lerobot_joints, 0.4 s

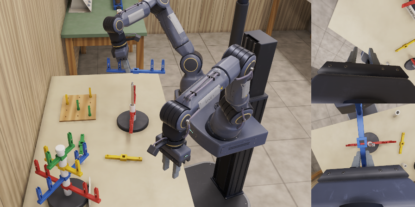R joints 31 25 57 90 -27 96 -127, 400 -196 285, -24 10 -96, 38 92 0, 15. L joints 1 22 -26 72 -9 80 -6, 468 438 271, 0 0 -100, 31 -95 0, 34. Torso joints 505. Base. Camera 818 1098 1071, -32 -74 -59, -92 38 3
{"right_j1.pos": 31.4, "right_j2.pos": 25.0, "right_j3.pos": 56.7, "right_j4.pos": 89.5, "right_j5.pos": -26.8, "right_j6.pos": 95.8, "right_j7.pos": -127.0, "right_grip.pos": 14, "left_j1.pos": 1.4, "left_j2.pos": 21.7, "left_j3.pos": -26.1, "left_j4.pos": 71.8, "left_j5.pos": -8.8, "left_j6.pos": 79.8, "left_j7.pos": -6.0, "left_grip.pos": 31, "t1.pos": 505.1, "forward.pos": 0.0, "left.pos": 0.0, "turn_left.pos": 0.0}

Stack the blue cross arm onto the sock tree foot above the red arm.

{"right_j1.pos": 29.7, "right_j2.pos": 26.6, "right_j3.pos": 56.1, "right_j4.pos": 88.7, "right_j5.pos": -27.6, "right_j6.pos": 95.6, "right_j7.pos": -125.8, "right_grip.pos": 0, "left_j1.pos": 1.4, "left_j2.pos": 21.8, "left_j3.pos": -26.1, "left_j4.pos": 71.7, "left_j5.pos": -8.8, "left_j6.pos": 79.9, "left_j7.pos": -6.0, "left_grip.pos": 31, "t1.pos": 505.1, "forward.pos": 0.0, "left.pos": 0.0, "turn_left.pos": 0.0}
